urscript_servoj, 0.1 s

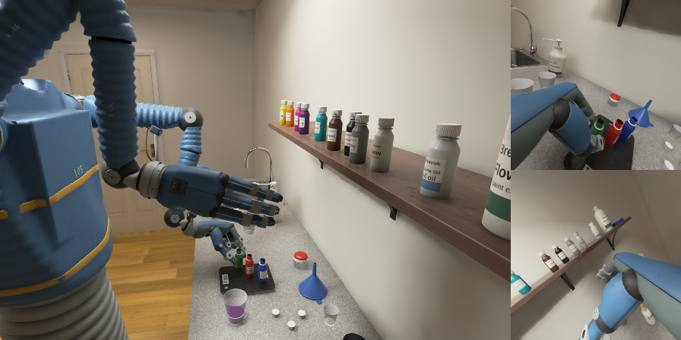R joints 140 -1 7 144 17 80 69, 649 -244 515, 81 43 -40, 50 -86 9, 154, tips 26 -17 196, 37 167 199, 7 168 200, -22 168 194. L joints 89 4 19 106 8 75 40, 652 110 90, 51 -51 -69, -71 -70 0, 14, tips 27 -46 198, 29 -101 200, 11 -72 101, -18 -68 90. Torso joints 604. Camera 553 -909 781, 16 94 -29, 99 -17 0
servoj([2.4454, -0.0205, 0.1254, 2.5186, 0.3008, 1.3890, 1.1998]) # right
rq_move(0) # right
set_thumb([0.026, -0.017, 0.196]) # right
set_index([0.037, 0.167, 0.199]) # right
set_middle([0.007, 0.168, 0.200]) # right
set_ring([-0.022, 0.168, 0.194]) # right
servoj([1.5574, 0.0658, 0.3402, 1.8528, 0.1423, 1.3028, 0.6915]) # left
rq_move(231) # left
set_thumb([0.027, -0.046, 0.198]) # left
set_index([0.029, -0.101, 0.200]) # left
set_middle([0.011, -0.072, 0.101]) # left
set_ring([-0.018, -0.068, 0.090]) # left
set_torso([0.604])

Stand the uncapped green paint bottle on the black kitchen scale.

servoj([1.5435, 0.0627, 0.3393, 1.8386, 0.1381, 1.3055, 0.6942]) # left
rq_move(255) # left
set_thumb([0.027, -0.055, 0.196]) # left
set_index([0.030, -0.093, 0.198]) # left
set_middle([0.011, -0.071, 0.102]) # left
